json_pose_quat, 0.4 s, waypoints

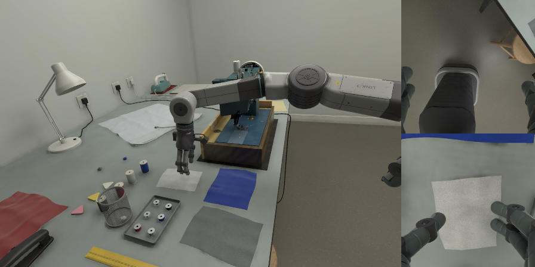R 661 -722 833, 5 -5 -100, 64 77 0, 54, tips 0 -36 145, 12 35 147, -12 35 147. L 558 -97 1105, 0 0 -100, 0 -100 0, 126, tips 0 75 145, 12 -74 147, -12 -74 147. Camera 839 -59 1290, -31 -84 -44, -92 39 -11
{"right": {"position": [0.661, -0.722, 0.833], "rotation": [0.034, 0.342, 0.939, -0.014], "gripper": 0.054, "thumb": [0.000, -0.036, 0.145], "index": [0.012, 0.035, 0.147], "middle": [-0.012, 0.035, 0.147]}, "left": {"position": [0.558, -0.097, 1.105], "rotation": [0.001, -1.000, 0.000, 0.001], "gripper": 0.126, "thumb": [0.000, 0.075, 0.145], "index": [0.012, -0.074, 0.147], "middle": [-0.012, -0.074, 0.147]}}

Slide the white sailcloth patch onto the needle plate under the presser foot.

{"right": {"position": [0.662, -0.725, 0.831], "rotation": [0.039, 0.343, 0.938, -0.014], "middle": [-0.012, 0.036, 0.147]}, "left": {"position": [0.557, -0.096, 1.106]}}
